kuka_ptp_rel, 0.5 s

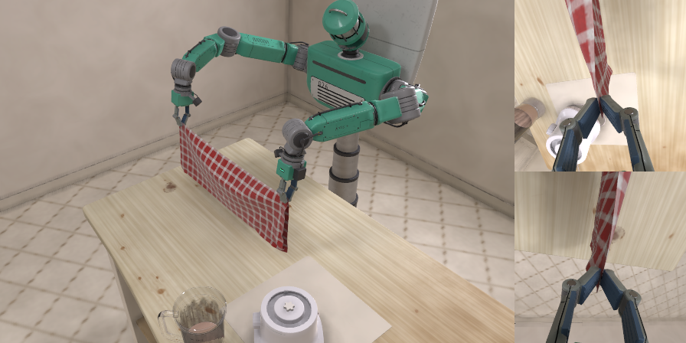R joints 112 28 68 63 -74 -81 -58, 684 -287 1173, 17 -1 -98, 98 0 17, 3. L joints 119 29 52 63 -61 -73 -66, 683 332 1172, 17 0 -98, -98 0 -17, 3. Torso joints 420. Base. Camera 1409 1129 2040, -50 -64 -58, -78 62 -2

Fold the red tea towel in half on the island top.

R: PTP_REL {A1 0.14, A2 6.92, A3 -1.64, A4 15.54, A5 0.22, A6 0.47, A7 7.65}
R: GRIP(0.4)
L: PTP_REL {A1 1.87, A2 6.40, A3 -1.91, A4 15.52, A5 -1.97, A6 1.18, A7 7.32}
L: GRIP(0.1)
